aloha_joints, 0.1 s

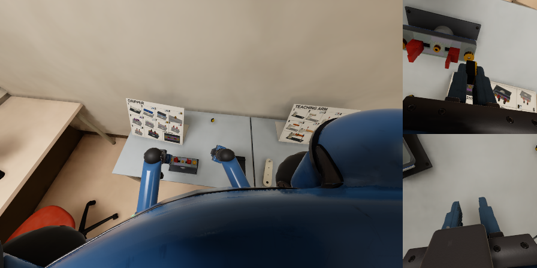R joints -4 -24 115 1 -63 -52, 387 -190 126, 46 5 -88, 75 -56 36, 31. L joints -19 -11 118 -1 -92 -2, 402 109 182, 25 -7 -96, 35 94 2, 16. Torso joints 839. Base. Head -16 60. Camera 94 -18 948, 48 -13 -87, -27 -96 0
[-0.328, -0.193, 2.060, -0.012, -1.602, -0.037, 0.17, -0.076, -0.418, 2.001, 0.011, -1.098, -0.913, 0.33, 0.839, 0.000, 0.000, 0.000, -0.273, 1.051]

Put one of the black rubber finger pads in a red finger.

[-0.489, -0.148, 2.054, -0.038, -1.643, 0.085, 0.00, -0.075, -0.418, 2.001, 0.012, -1.098, -0.914, 0.33, 0.839, 0.000, 0.000, 0.000, -0.273, 1.051]
